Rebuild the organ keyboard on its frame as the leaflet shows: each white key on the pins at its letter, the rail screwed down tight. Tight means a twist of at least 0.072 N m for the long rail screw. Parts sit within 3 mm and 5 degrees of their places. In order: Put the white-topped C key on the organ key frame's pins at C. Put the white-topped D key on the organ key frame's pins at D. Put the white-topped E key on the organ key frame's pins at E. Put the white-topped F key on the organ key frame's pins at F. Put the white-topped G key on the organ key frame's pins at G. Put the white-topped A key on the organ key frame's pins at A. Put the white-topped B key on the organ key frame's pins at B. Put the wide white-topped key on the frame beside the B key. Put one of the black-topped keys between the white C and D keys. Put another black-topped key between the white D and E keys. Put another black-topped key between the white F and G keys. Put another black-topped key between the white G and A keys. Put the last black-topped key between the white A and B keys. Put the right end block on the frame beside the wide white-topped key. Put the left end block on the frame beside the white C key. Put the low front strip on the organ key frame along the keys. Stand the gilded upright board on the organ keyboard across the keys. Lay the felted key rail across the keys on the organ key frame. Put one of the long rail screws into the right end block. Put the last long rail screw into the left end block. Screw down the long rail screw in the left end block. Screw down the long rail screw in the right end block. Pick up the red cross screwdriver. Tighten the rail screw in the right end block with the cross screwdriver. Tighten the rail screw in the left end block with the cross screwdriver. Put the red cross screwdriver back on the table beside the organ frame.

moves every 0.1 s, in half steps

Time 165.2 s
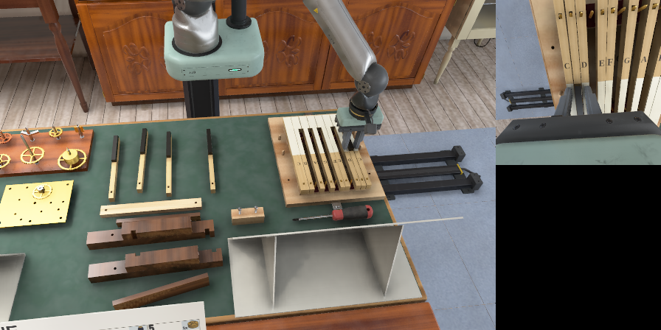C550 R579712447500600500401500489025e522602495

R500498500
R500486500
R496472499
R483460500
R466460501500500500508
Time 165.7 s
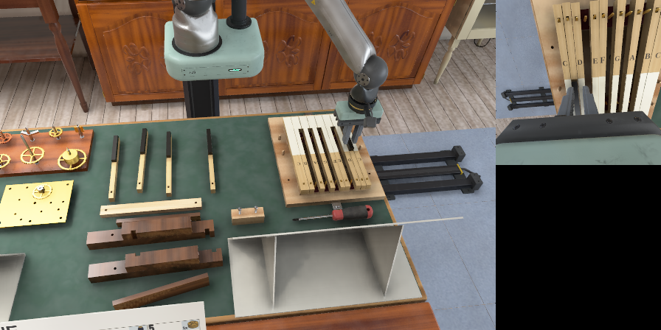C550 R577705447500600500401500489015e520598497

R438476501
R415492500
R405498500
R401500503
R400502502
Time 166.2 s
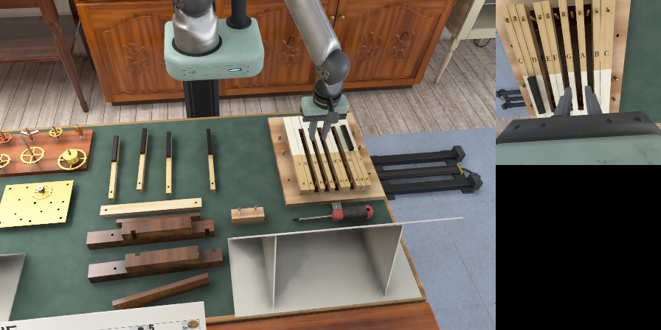C550 R552703447500600500401500489023e507587499

R400500502
R400500502
R400502502
R400502502
R401500503
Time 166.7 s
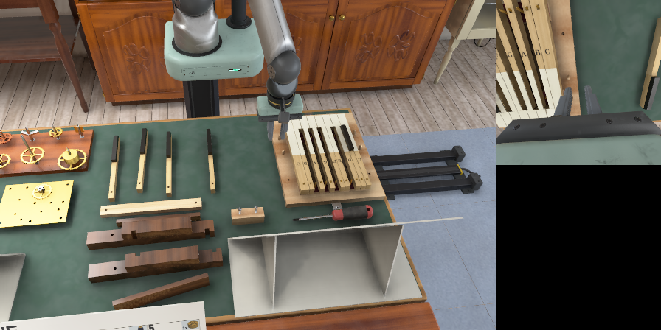C550 R524703447500600500401500489023e493579500

R401500503
R400502502
R400502502
R401502503
R401500503
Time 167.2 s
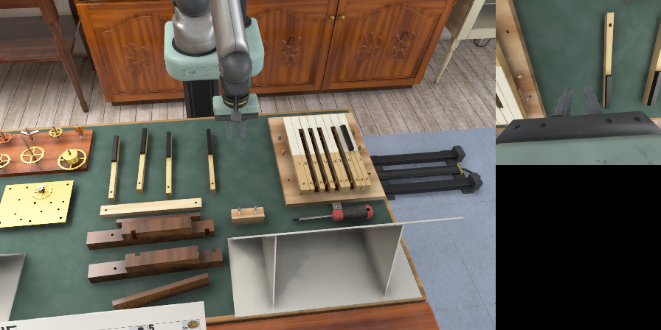C550 R496704447500600500401500489023e480575501

R407504502
R425512500
R446520502
R471524500
R490524500
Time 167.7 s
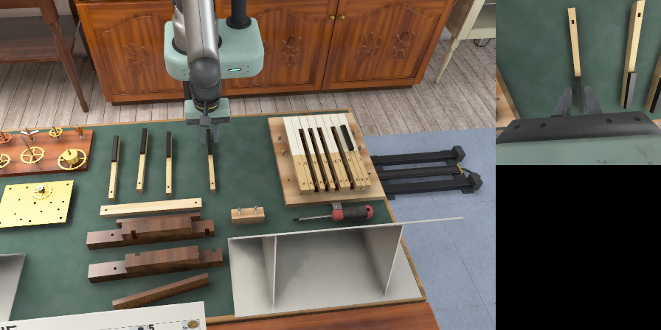C550 R481708447500600500401500489023e472575499

hold
R500502500500500500500
hold
hold
R500508500
R500518500
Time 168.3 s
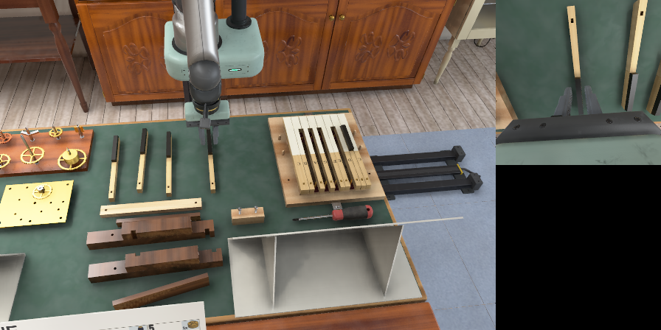C550 R481710447500600500401500489023e473577497

R500528500
R500534500
R500530500
R502522501
hold
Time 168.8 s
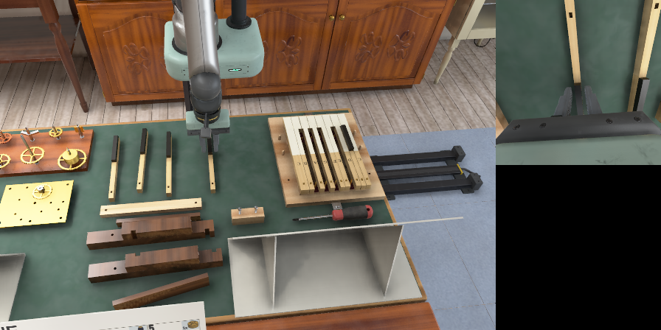C550 R481717447500600500401500489023e474581492

R500502500
hold
R500500500500500500477
hold
hold
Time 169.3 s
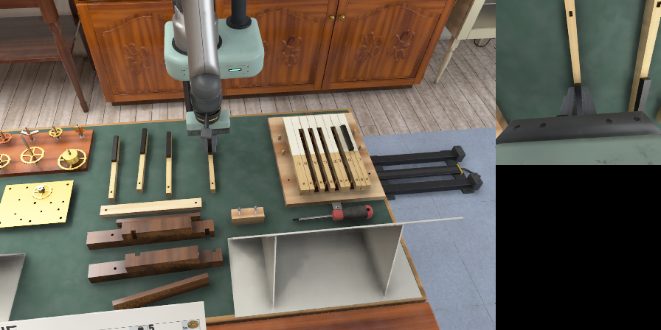C550 R481718447500600500401500489011e474581492

hold
R500494500
R500482500
R500462500
R502438501
R514430500
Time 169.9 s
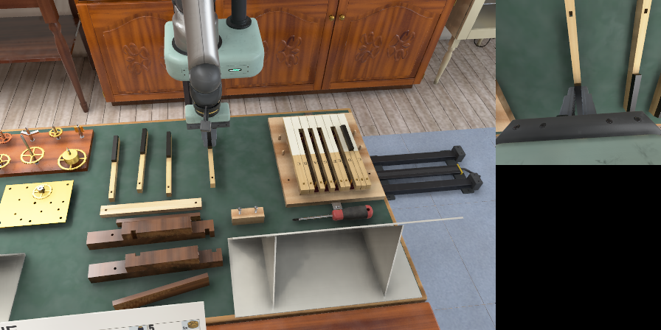C550 R481709447500600500401500489011e473576498

R534438499
R560458497
R583480496
R596496498
R599500497498500499500
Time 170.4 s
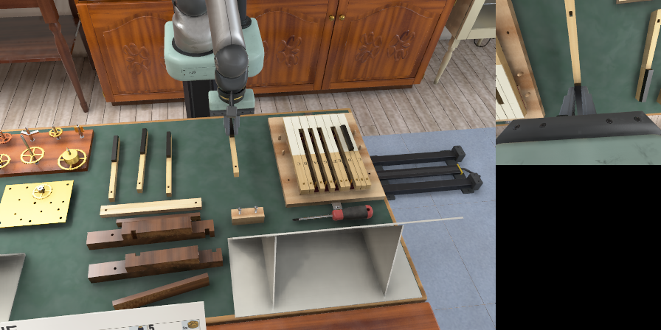C550 R499700447499600500401500489011e479574504

R600500498
R602500497
R602500497
R600502498
R599502497498500499500
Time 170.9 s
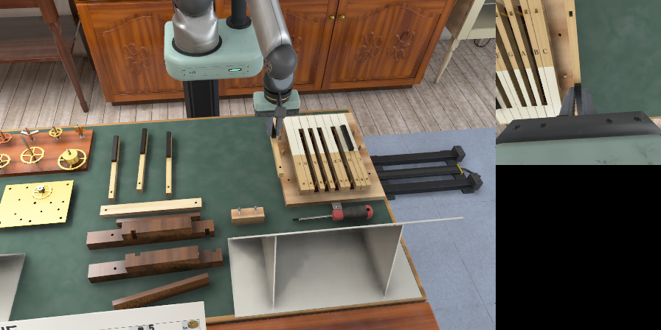C550 R527700447500600500401500489011e492578502

R599500497
R599500497
R600500496
R599500497497500501500
R599500497
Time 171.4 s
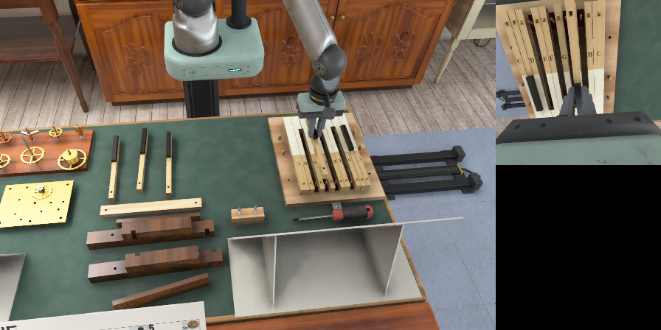C550 R555700447500600499401499489011e506586500

R590504499
R572510498
R547516498
R523522499
R507518500
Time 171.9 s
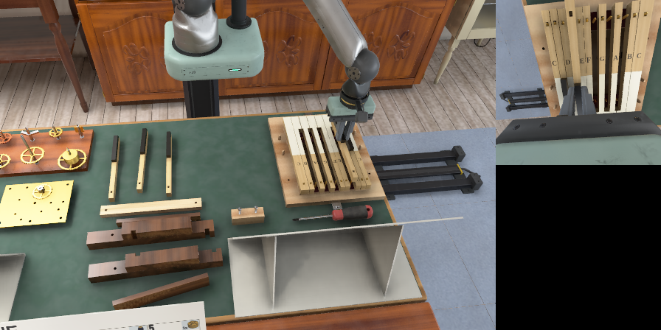C550 R572703447500600498401499489011e516594498

R502508501
hold
R500500500
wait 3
R498500499
hold
